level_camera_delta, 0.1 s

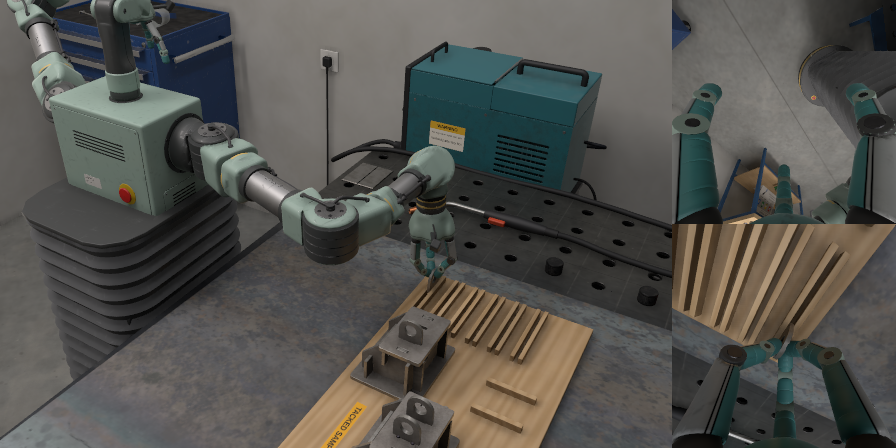R 203 844 1146, 9 99 -6, -84 10 53, 2, tips 0 -11 146, 6 5 145, -6 5 145. L -515 581 1761, 0 100 0, 85 0 -53, 142, tips 0 82 147, 71 -41 147, -71 -41 147. Base. Camera 911, 0 54 84, 100 0 0

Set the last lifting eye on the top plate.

R501474498500495500503t500517490i483488487m516489488 L500500500500500500500 B500500500
